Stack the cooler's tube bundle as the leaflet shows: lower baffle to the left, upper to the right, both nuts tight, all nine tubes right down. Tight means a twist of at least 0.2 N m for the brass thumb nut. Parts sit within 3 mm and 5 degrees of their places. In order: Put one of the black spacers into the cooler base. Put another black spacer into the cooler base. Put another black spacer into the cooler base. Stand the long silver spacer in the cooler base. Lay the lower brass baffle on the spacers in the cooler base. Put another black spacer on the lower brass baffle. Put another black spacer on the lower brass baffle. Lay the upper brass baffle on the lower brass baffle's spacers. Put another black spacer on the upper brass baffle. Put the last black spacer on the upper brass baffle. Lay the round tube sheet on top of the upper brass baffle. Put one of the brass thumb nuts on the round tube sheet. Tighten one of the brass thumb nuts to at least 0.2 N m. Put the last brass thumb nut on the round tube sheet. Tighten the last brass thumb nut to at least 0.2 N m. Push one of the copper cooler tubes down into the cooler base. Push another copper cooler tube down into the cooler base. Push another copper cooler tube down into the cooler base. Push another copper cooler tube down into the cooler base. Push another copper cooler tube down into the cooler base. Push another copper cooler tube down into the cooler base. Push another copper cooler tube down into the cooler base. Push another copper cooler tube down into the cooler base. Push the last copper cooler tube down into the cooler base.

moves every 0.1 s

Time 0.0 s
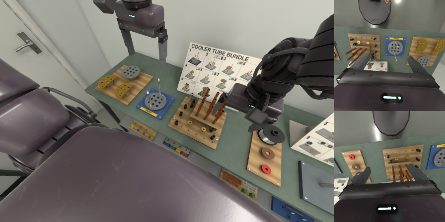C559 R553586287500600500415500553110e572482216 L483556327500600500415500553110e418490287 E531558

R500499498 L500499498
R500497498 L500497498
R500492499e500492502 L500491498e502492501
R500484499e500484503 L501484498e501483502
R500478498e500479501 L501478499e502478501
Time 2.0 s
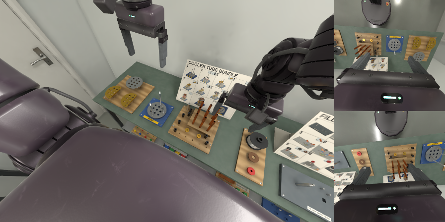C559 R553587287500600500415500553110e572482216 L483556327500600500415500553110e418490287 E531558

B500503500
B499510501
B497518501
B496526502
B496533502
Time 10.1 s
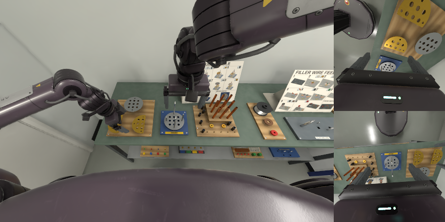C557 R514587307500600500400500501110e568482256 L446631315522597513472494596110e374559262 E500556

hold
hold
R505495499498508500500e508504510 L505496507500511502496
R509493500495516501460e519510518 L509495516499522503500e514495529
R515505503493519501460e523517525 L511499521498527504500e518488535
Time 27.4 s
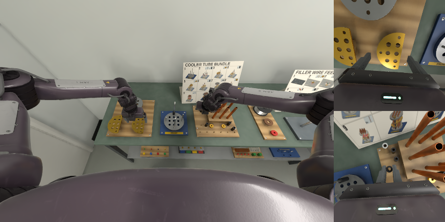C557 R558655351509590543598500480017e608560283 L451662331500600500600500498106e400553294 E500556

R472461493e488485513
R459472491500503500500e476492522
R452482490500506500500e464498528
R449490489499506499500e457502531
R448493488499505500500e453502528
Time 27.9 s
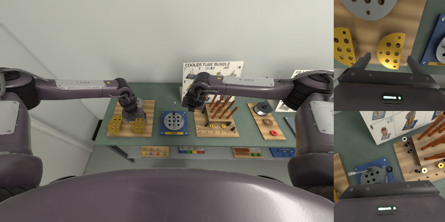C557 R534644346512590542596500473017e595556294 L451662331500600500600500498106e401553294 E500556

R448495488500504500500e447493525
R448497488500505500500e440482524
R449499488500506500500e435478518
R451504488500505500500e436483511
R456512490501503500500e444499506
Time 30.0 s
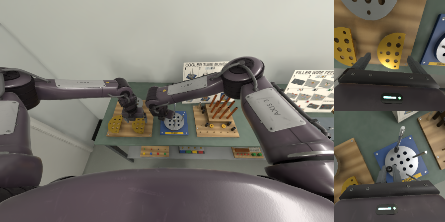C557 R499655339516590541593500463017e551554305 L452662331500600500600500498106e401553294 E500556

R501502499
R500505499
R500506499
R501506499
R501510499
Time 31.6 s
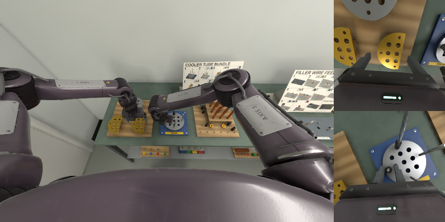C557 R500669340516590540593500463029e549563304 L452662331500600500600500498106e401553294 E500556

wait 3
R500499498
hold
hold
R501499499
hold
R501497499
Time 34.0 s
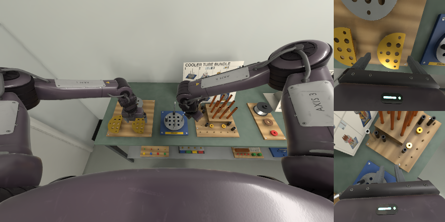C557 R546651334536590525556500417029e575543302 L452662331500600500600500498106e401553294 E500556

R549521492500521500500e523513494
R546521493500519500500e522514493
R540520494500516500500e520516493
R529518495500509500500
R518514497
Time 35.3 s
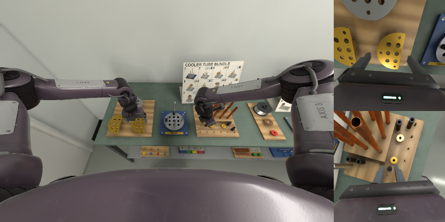C557 R568664331541590514532500405029e588552298 L451662331500600500600500498106e401553294 E500556

hold
hold
hold
R500507499
R500514499
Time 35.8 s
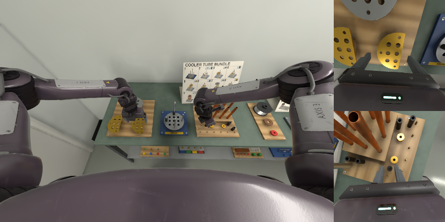C557 R568667331541590514532500405029e588553298 L451662331500600500600500498106e401553294 E500556

R501516498
R501515499500500500481
R500511499e497514500
R500507498e497511500
hold
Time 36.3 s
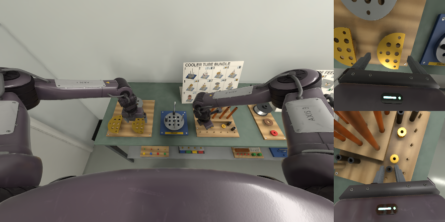C557 R568673331541590514532500405028e587558298 L451662331500600500600500498106e401553294 E500556

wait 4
R500499499500500500493
hold
hold
R500488499
R500476499
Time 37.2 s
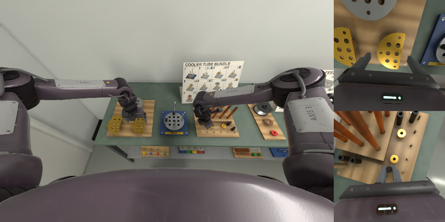C557 R568670331541590514532500405016e587557298 L451662331500600500600500498106e401553294 E500556

R496464499
R489457497500499500500
R480461496500495499500
R472471496500490499500e482478507
R467476497500484500500e479474507
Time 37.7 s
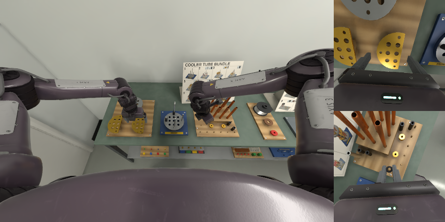C557 R558651330540590519543500410016e586546298 L451662331500600500600500498106e400553294 E500556

R464477497500478500500e481478505
R460477495500475500500
R456475495500475500500
R454475494500475500500e475474502
R454477494500475500500e473473501
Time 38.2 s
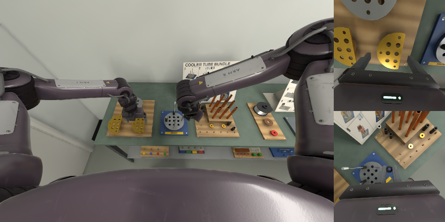C557 R537639328528590533576500435016e575533300 L451662331500600500600500498106e400553294 E500556

R457479495500475500500e481481499
R461481495500476501500e488487498
R466484495500480501500
R470487495500486500500
R478495496500493500500
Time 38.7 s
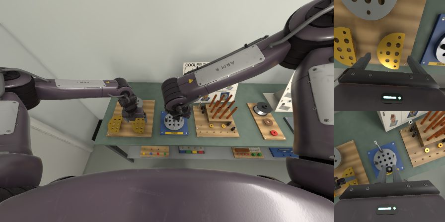C557 R514630326513590542596500471016e566526300 L451662331500600500600500498106e401553294 E500556

R487503497
R494504498
R499502499
hold
hold
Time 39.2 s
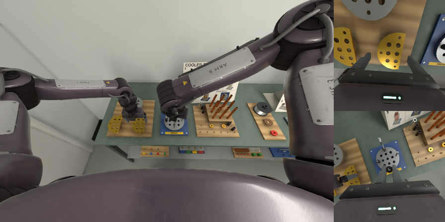C557 R512631326513590542596500472016e563527301 L452662331500600500600500498106e401553294 E500556

hold
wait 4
R502499499
hold
hold
hold
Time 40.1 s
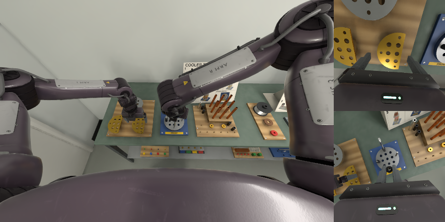C557 R512631326513590542596500472016e563527301 L452662331500600500600500498106e401553294 E500556

R501502499
R501505499
R501506498
R501506498
R500509499
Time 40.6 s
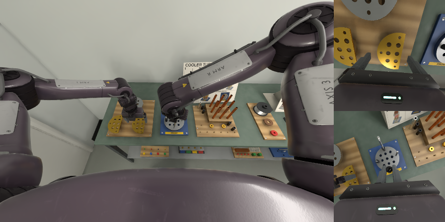C557 R512634326513590542596500472016e563528301 L452662331500600500600500498106e401553294 E500556

R501515499
R501525499
R501533499
R501538499e490524506
R501538499e488525505
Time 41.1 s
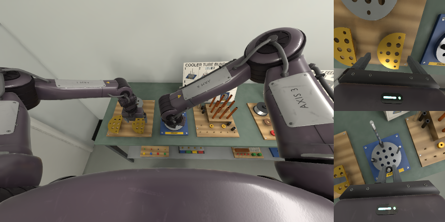C557 R512652326513590542596499472016e559538304 L452662331500600500600500498106e401553294 E500556

R501537499e493528504
R501535499e502536504
R501528499e504531503
R502521499e504523500
R501513498e505517500
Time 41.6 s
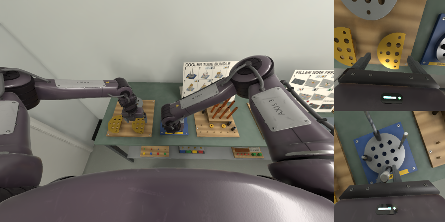C557 R512667326512590542596500472016e558554305 L452662331500600500600500498106e401553294 E500556

R501507499500500500513e504512499
R501504499e503507500
Re501502500
hold
hold
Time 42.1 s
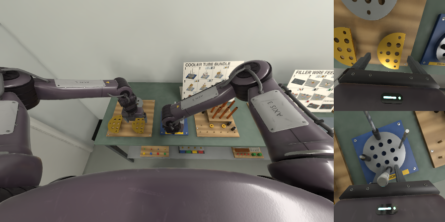C557 R512669326513590542596500472029e559557305 L452662331500600500600500498106e401553294 E500556

hold
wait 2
R501487498
R501473499
R501460500
R501450499
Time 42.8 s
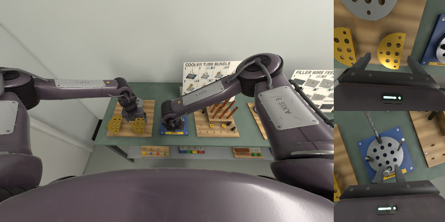C557 R512661326513590542596500472029e562551305 L452662331500600500600500498106e401553294 E500556

R501445499
R502445500e507460494
R508448506e510454490
R516455513e518458486
R527474522500499500500e529476486
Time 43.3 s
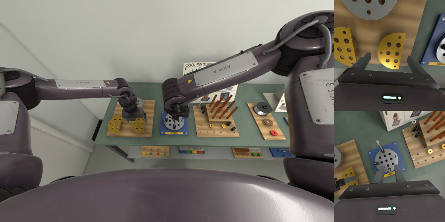C557 R516630329513590542596500472029e569529301 L452662331500600500600500498106e401553294 E500556

R536495531500498500500e535495489
R539512534500498500500e532508493
R538521534500498500500e527513495
R536525532501498500500e527522496
R535526530501498500500e528529495
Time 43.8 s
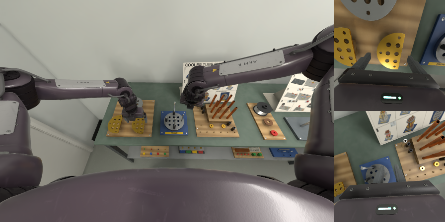C557 R533635345511590542597500475029e586533296 L451662331500600500600500498106e401553294 E500556

R535527530500498500500e526534494
R535527530500498500500
R535527530501498500500e513526496
R534526530e509525497
R528522525501499501500e504520499
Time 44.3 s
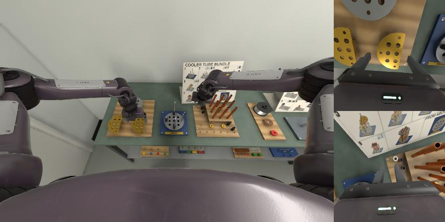C557 R555652364510590542598499479029e596548293 L451662331500600500600500498106e400553294 E500556

R520516518
R511508509501499500500
R504502503
R501500500
R500499499500500500500
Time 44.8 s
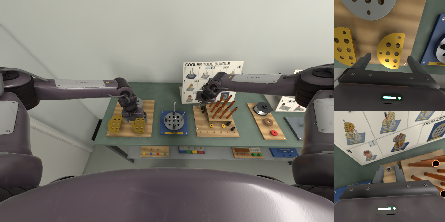C557 R561657370509590543598500480029e596551293 L451662331500600500600500498106e400553294 E500556

hold
hold
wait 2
R499499499
R498499499
hold
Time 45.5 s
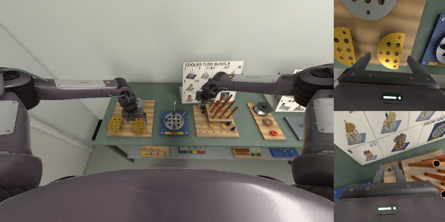C557 R561657370509590543598500480029e596551293 L451662331500600500600500498106e400553294 E500556

hold
hold
R499506498
R498513497
R498516498
R500515499500500500481e497518501
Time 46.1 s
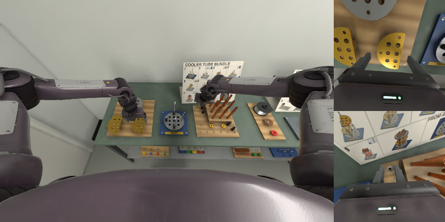C557 R560662370509590543598500480029e595554294 L451662331500600500600500498106e400553294 E500556

R501511499
R501507498
hold
hold
R500500499
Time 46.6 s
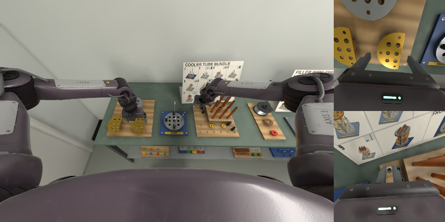C557 R560665370509590543598500480017e595558294 L451662331500600500600500498106e400553294 E500556

R500500499500500500492
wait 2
R500491499
R499480498
R492470492
R483467483500498500500
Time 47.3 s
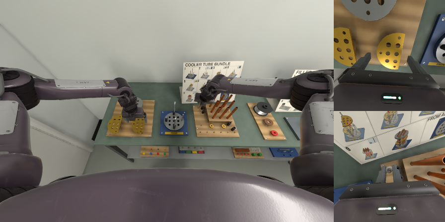C557 R559658368508590543598500480017e597554292 L451662331500600500600500498106e400553294 E500556

R476470477500491500500
R470475472500484500500
R467477470500482500500
R466478470500483500500
R466479470500483500500e499488500
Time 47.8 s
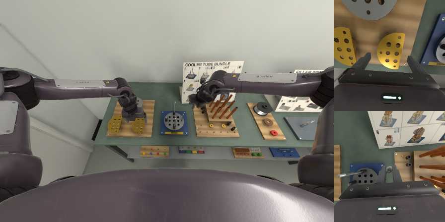C557 R542644354497590544600500507017e602546289 L451662331500600500600500498106e400553294 E500556

R466479469500483500500e498487500
R467480469500484500500e497490501
R470485472500487500500e496493502
R480495481499492500500e493497505
R490503490
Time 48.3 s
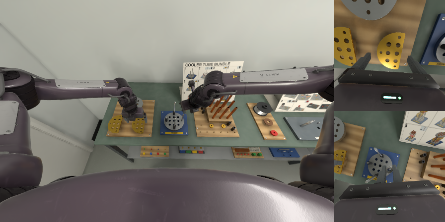C557 R526636340486590542595500532017e600541289 L451662332500600500600500498106e401553295 E500556

R496505496
R499502498
hold
R501499498
hold
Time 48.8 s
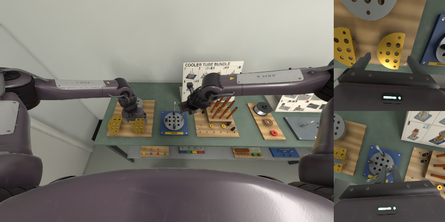C557 R525638339486590541595500532017e599542290 L451662331500600500600500498106e401553294 E500556

hold
hold
hold
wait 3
R500502499
R499505500
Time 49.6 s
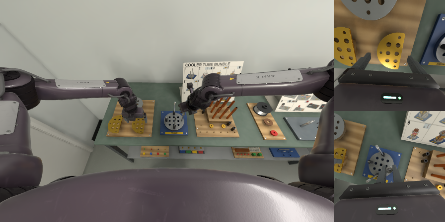C557 R525639339486590541595500532017e599543290 L451662331500600500600500498106e401553294 E500556

R500506500
R500506500
R500511499
R500518498501500500500
R501528499
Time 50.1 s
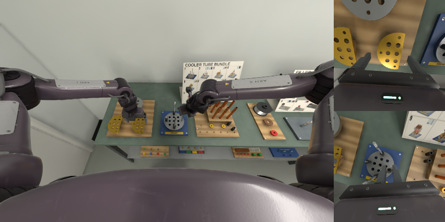C557 R525646339486590542595500532017e598546291 L451662331500600500600500498106e401553294 E500556

R501534499
R500531499
R500524499e493512505
R500515499e494508503
R500508499500500500512e497506502
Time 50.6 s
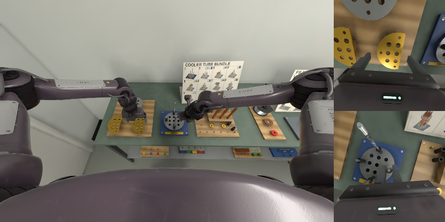C557 R525660339486590542595500532017e596554293 L451662331500600500600500498106e401553294 E500556

R500503499e497502502
hold
hold
hold
hold
R500490498 L500508498
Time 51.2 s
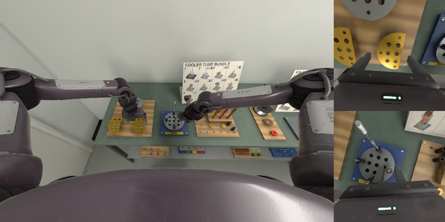C557 R525661339486590542595500532029e595554294 L451662331500600500600500498106e401553294 E500556

R500480498 L500516498
R501471499 L500518498
R500466499 L500517499500500500470
R500470499 L500513499
R500478499 L500508499
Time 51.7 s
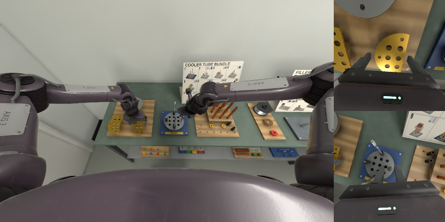C557 R525646339486590542595500532029e598547291 L451671331500600499600500498099e403558295 E500556

R500486500 L500503499
R500491500
R500496499
hold
hold
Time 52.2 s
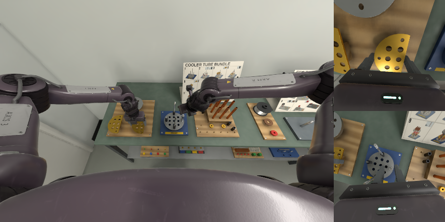C557 R525642340486590542595500532029e599545291 L451672331500600500600500498083e403558296 E500556

R508495497e506496495 L500490498
R519492495e514492488 L502479499
R533496493500501500500 L510468501
R543504491500503500500 L519462501
R549510490500504501500 L531464504
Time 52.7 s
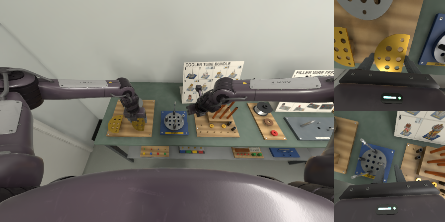C557 R538641337487590542595500530029e610544281 L456660332500600500600500498083e403553295 E500556

R550513491500504501500e532516463 L539471505
R549514491500503500500e528516463 L543475505e532491516
R548515491500503500500e524515461 L543476506e535490515
R547515490501503500500e521514460 L542477506501500500500
R547515490501503499500 L542477505
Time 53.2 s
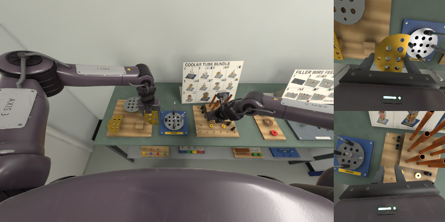C557 R565650332489590543597501524029e624552258 L478646335500600500600500498083e418547303 E500556

R546514490500502499500 L542477505e541489510
R546515490500502500500 L542478505e543483507
R546515491500503500500 L542480506e544488505
R547515490500503500500e504506476 L539483505e540495503
R546514491500503500500 L526492503
